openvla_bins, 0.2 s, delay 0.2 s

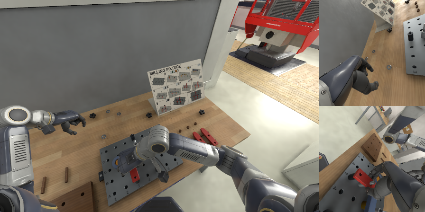R -122 263 503, -13 52 84, -89 31 -33, 26, tips 15 24 125, 24 64 125, 6 64 126, -10 43 56, -22 41 51. L -398 112 577, 0 70 72, -44 65 -63, 20, tips 15 -22 124, 15 -71 126, 6 -43 74, -10 -40 66, -21 -39 59. Base. Head 0 46. Camera 1480, 0 -70 -72

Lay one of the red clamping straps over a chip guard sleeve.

128 127 127 128 128 128 97 128 124 128 128 132 128 128 132 128 128 128 128 128 128 128 128 128 128 128 128 128 54 128 128 128 128 128 128 128 128 128 128 128 128 128 128 128 128 128 128 128 128
